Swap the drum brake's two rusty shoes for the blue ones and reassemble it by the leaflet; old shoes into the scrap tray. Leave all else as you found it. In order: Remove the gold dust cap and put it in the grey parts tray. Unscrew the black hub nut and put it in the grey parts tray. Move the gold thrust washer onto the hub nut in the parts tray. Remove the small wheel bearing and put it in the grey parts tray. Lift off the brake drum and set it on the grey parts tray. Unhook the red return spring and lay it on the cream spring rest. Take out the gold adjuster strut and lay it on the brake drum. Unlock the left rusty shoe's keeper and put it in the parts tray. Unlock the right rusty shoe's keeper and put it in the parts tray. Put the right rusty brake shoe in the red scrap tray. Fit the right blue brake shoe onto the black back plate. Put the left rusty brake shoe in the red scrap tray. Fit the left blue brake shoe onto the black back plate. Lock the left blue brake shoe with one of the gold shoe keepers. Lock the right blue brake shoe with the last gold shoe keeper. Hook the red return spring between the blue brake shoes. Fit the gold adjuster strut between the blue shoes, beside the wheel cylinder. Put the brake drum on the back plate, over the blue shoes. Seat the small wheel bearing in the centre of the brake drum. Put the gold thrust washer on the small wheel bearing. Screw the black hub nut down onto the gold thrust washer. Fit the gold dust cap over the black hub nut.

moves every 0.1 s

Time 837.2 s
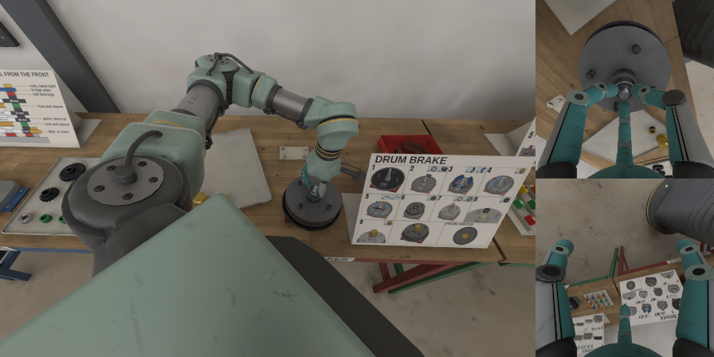C554 R628553214500600500433500575142t500418647i571541647m429541647e599499149 L534631339500600500497500400023t500520646i517490646m483490646e469563366 E548554

Lt500499500i499501500m501501500
Lt500493498i492505497m508505497
Lt500490496i488507494m512507494
Lt500487494i483510490m517510490
L499499499t500491496i487508492m513507492
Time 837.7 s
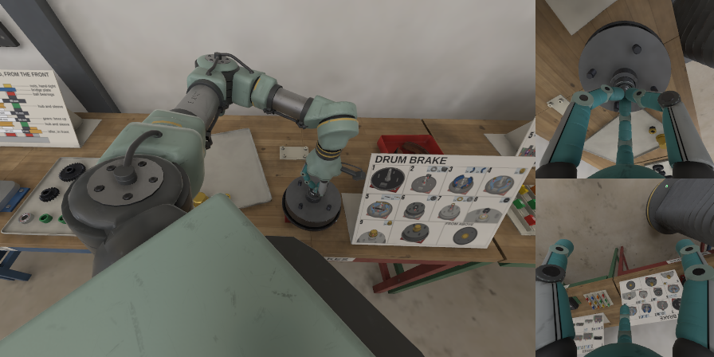C554 R628553213500600500433500575142t500418647i571541647m429541647e599499149 L534630339500600500497500400003t500508642i509496642m491496643e469563366 E548554

Lt500497499i493503497m508503496
Lt500503502i498501499m503501499
Li498500500m502500500
Lt500505503i500499501m500499501
hold
hold
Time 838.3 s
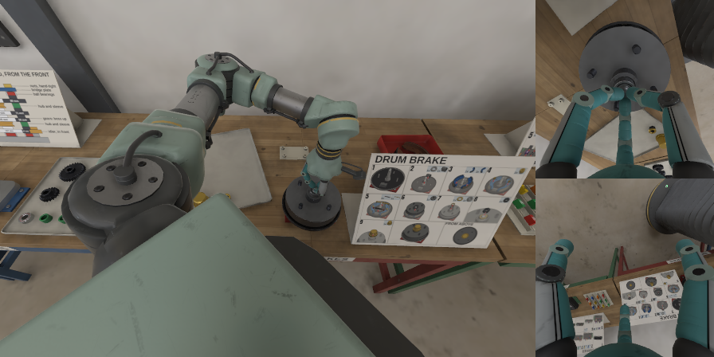C554 R628553214500600500433500575142t500418647i571541647m429541647e599499149 L534630339500600500497500400006t500512644i509495643m491495643e469563366 E548554

hold
L498503499
L498504499
L498505499
L499499500500500500500
hold
hold
Lt500499500i499501500m502501500
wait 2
L498499499
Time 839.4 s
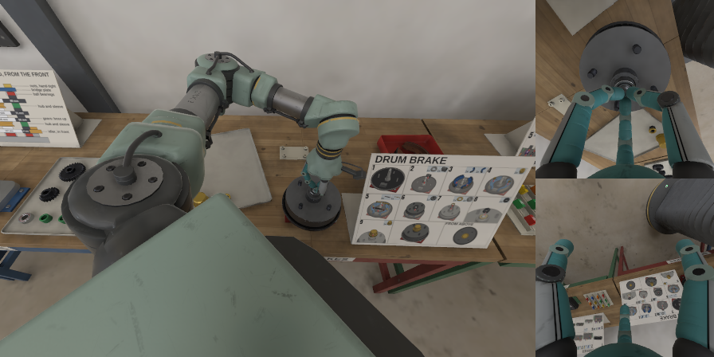C554 R628553214500600500433500575142t500418647i571541647m429541647e599499149 L534630339500600500497500400005t500511645i509495644m491496644e469563366 E548554

L498498499i500499500m501499500
Lt500503501i503498501m498498501
Lt500506502i506496502m494496502
L499499499t500506502i506496503
Lm495497502
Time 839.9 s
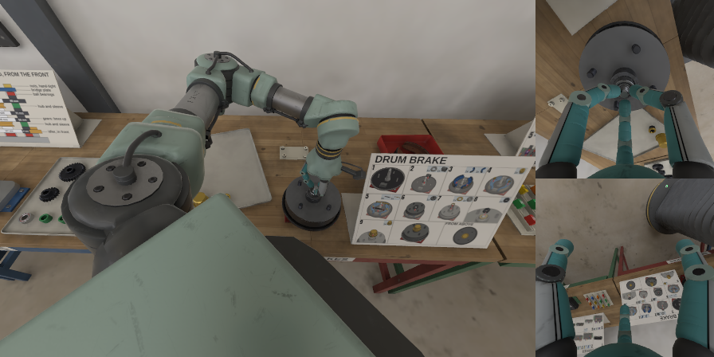C554 R628553214500600500433500575142t500418647i571541647m429541647e599499149 L534629339500600500497500400017t500517646i514492646m486492646e469563366 E548554

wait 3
L499500500
L499501500
L499502499
L499502499
L499502500
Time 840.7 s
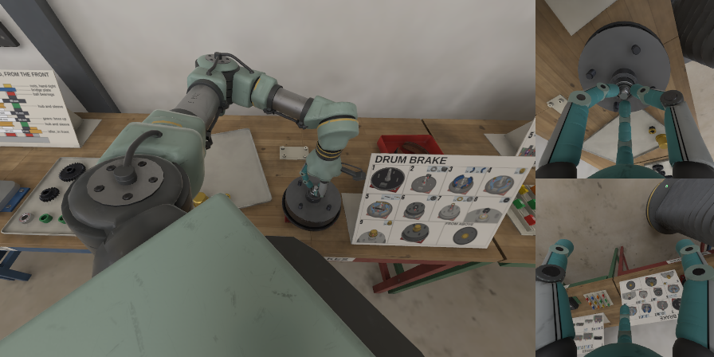C554 R628553213500600500433500575142t500418647i571541647m429541647e599499149 L534630338500600500497500400020t500518647i515491647m484491647e469563366 E548554

L499502500
L498503500
L498503500
L498503500
L499503499
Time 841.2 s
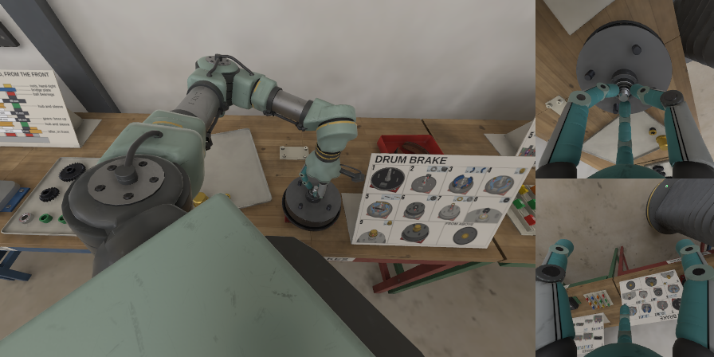C554 R628553214500600500433500575142t500418647i571541647m429541647e599499149 L533632339500600500497500400020t500518647i515491647m484491647e469564365 E548554

L499503499
L499503499
L499499500
hold
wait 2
Li501500500
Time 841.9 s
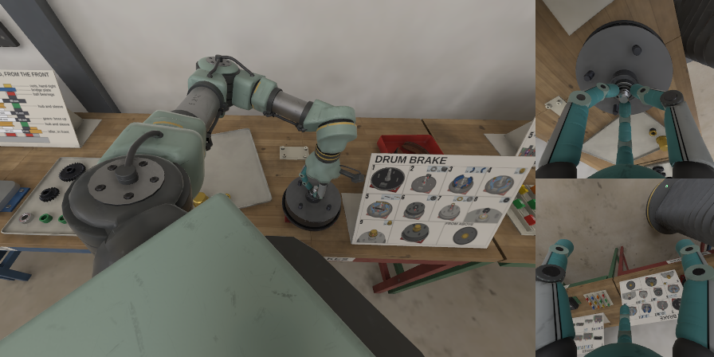C554 R628553214500600500433500575142t500418647i571541647m429541647e599499149 L534633339500600500497500400020t500518647i516491647m484491647e469565365 E548554

hold
Lm501499500
L499500499
hold
L499501499
L499502499
L499503499
L499504500
Lm499500500
L498505500
L498505499i500500501m499500501
Li500499501
L499499500
Li501499501
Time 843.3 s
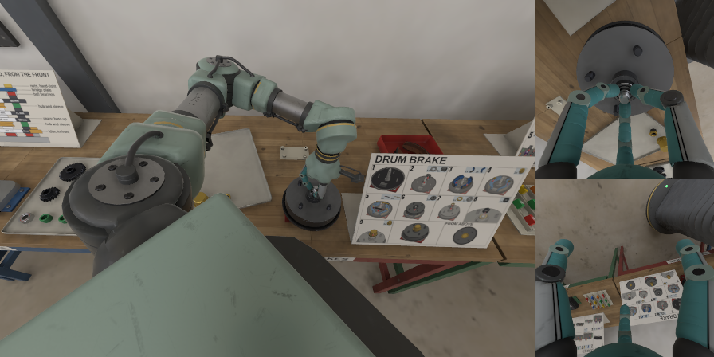C554 R628553214500600500433500575142t500418647i571541647m429541647e599499150 L534633339501600501497501400019t500518647i515492646m485491646e469565366 E548554

hold
L498500499m500499501
L498500499
Li501498501
L498498499t500506500i506496501m494496501
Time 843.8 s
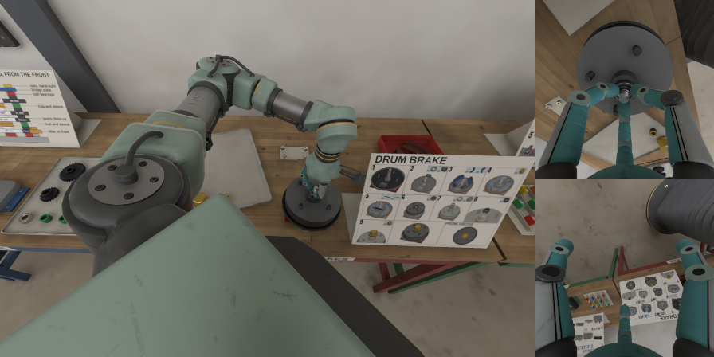C554 R628553214500600500433500575142t500418647i571541647m429541647e599499149 L534633339500600500497500400020t500518647i516491647m485491647e469565366 E548554

L498490499t500511500i512492500m487492501
L495481500t500510500i514492500m486492500
L487474502i506497500m493496500
L476474503i501500500m499500499
L465483504i498502500
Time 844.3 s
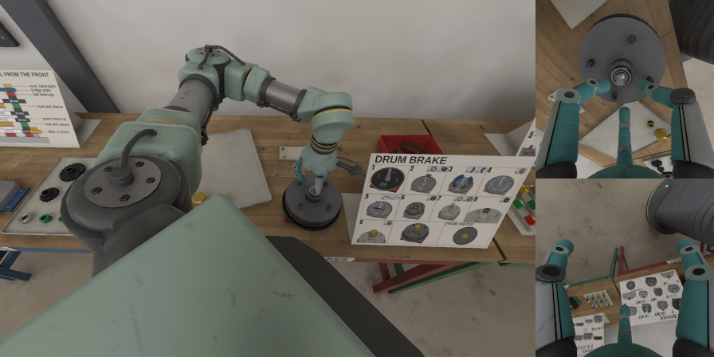C554 R628553213500600500433500575142t500418647i571541647m429541647e598499149 L528624339501600500497500400044t500529647i526485647m473484647e465560366 E548554

L458493504m502501500
L454502504499500501500m501501500
L453505505
L453505506
L453504506
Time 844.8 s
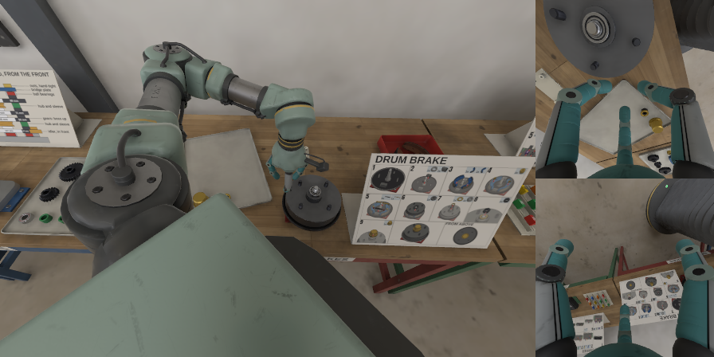C554 R628553214500600500433500575142t500418647i571541647m429541647e599499149 L509625342500600500497500400042t500529647i525486647m474485647e445558364 E548554

L453504505
L454504505
L454504505
L455504506
L456507506
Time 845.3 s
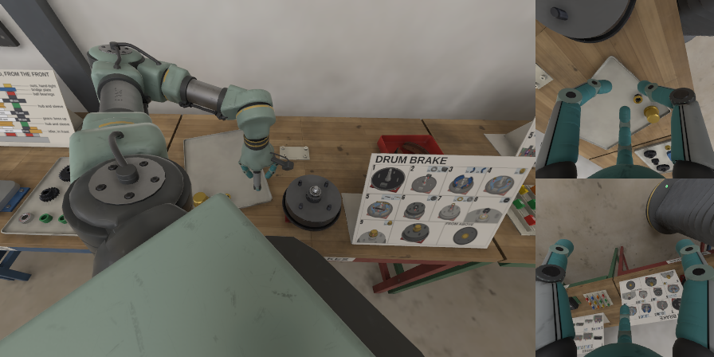C554 R628553214500600500433500575142t500418647i571541647m429541647e599499149 L489628345500600500497500400042t500529647i525486647m474485647e423555357 E548554

L457511505
L459517504
L461522504
L462525505
L462526505
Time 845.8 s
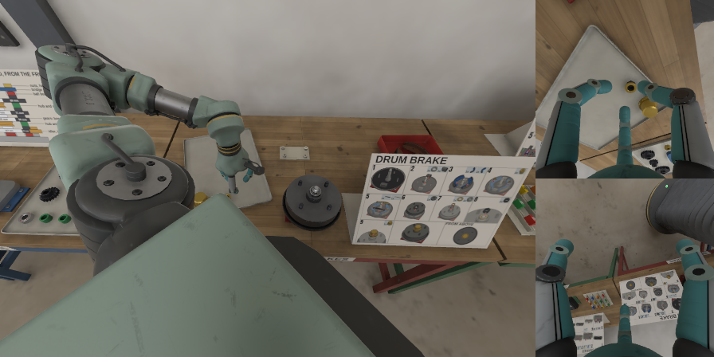C554 R629553214500600500433500575142t500418647i571541647m429541647e599499149 L472637347500600499497499400042t500529647i525486647m474485647e408552347 E548554

L463527505
L466529503
L476534502
L485537500
L494533500
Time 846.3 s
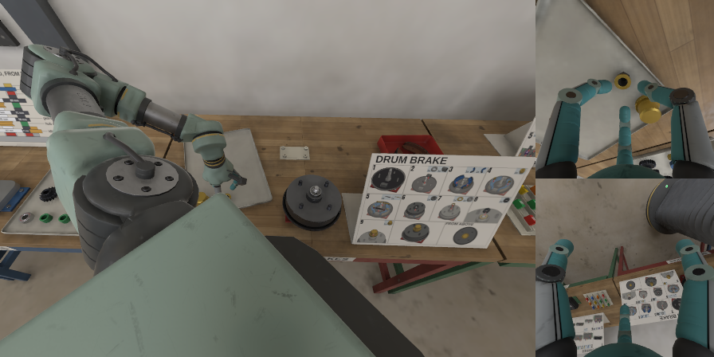C554 R629553214500600500433500575142t500418647i571541647m429541647e600499150 L461652349500600499497499400042t500529647i525486647m474485647e404551344 E548554

L497523500
L499512500
hold
hold
hold
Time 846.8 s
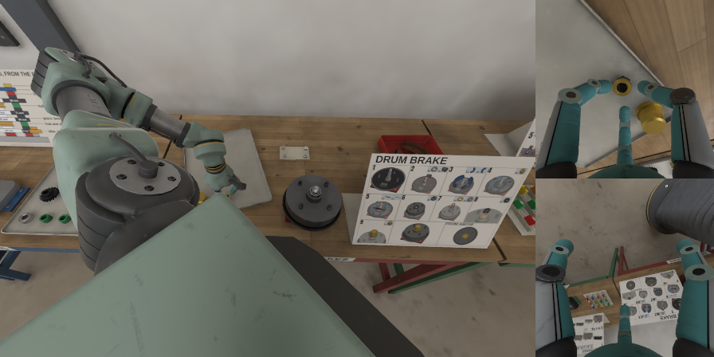C554 R628553214500600500433500575142t500418647i571541647m429541647e599499149 L460656349500600499497499400042t500529647i525486647m474485647e406553346 E548554

hold
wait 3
L500498499
L501498499
hold
hold
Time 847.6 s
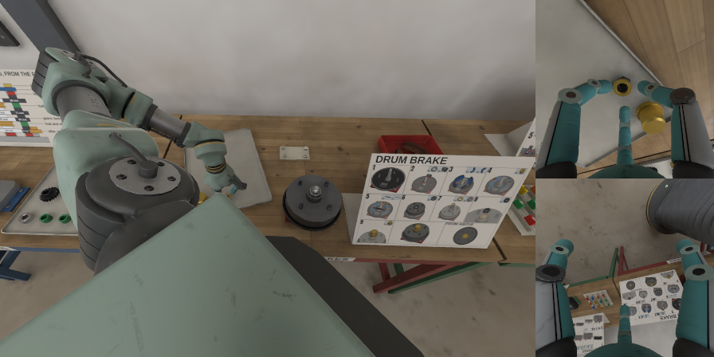C554 R629553214500600500433500575142t500418647i571541647m429541647e599499150 L461656349500600499497499400042t500529647i525486647m474485647e406553346 E548554

hold
L500499499500499500500
L500501499500494500500
L500503500500487500500
L500505501500482500500
L500506501500480500500
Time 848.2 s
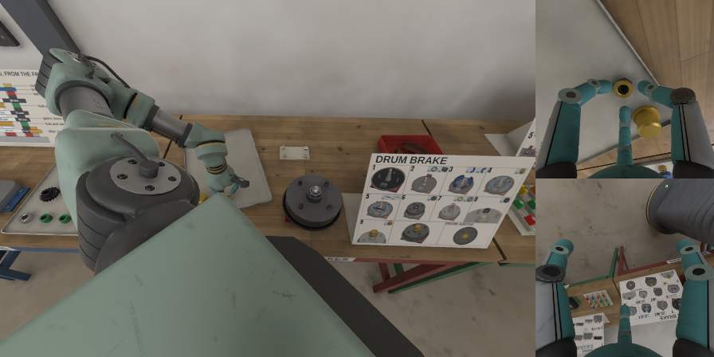C554 R629553214500600500433500575142t500418647i571541647m429541647e599499150 L461658349500600499513499401042t500529647i525486647m474485647e407553346 E548554

L500505500500479500500
L500505500500479500500
L500505500500479500500
L499505500500479500500
L499505500500484500500
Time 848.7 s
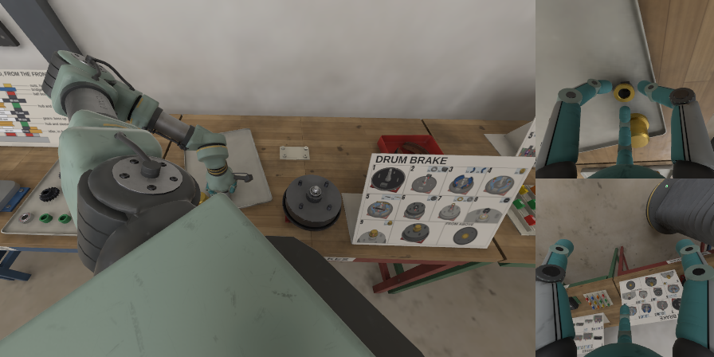C554 R629553214500600500433500575142t500418647i571541647m429541647e599499149 L461661349500600499544499410042t500529647i525486647m474485647e408555347 E548554

L499505500501491500500
L500504499
hold
L500500499500500500500
hold
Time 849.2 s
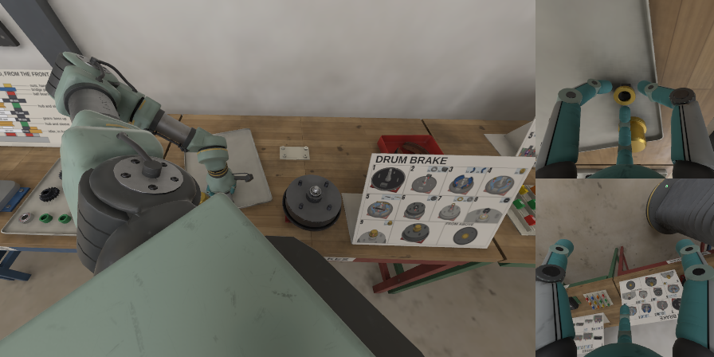C554 R629553214500600500433500575142t500418647i571541647m429541647e599499149 L461662349500600500548500412042t500529647i525486647m474485647e409556348 E548554

hold
Lt500498500i498501500m502501500
Lt500495500i495503500m505502500
Lt500495500m505502500
Lt500495500i495503500m505503500
Lt500495500i495503500m505503500
